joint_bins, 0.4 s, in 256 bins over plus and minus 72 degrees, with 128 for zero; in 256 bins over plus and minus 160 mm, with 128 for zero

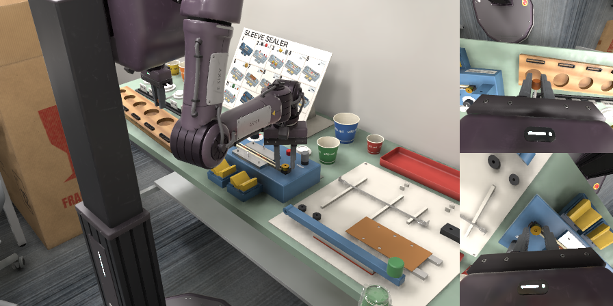R joints -21 5 -11 107 -12 -85 -20, 329 -158 81, 0 0 -100, -69 72 0, 29. L joints 50 80 -95 126 -55 -30 124, 249 296 151, 0 0 -100, 5 100 0, 17. Torso joints 947. Base. Camera -479 -870 779, 56 65 -52, 73 -68 -6

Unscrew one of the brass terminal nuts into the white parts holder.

128 128 128 128 128 128 128 0 128 128 128 128 128 128 128 0 128 128 128 128
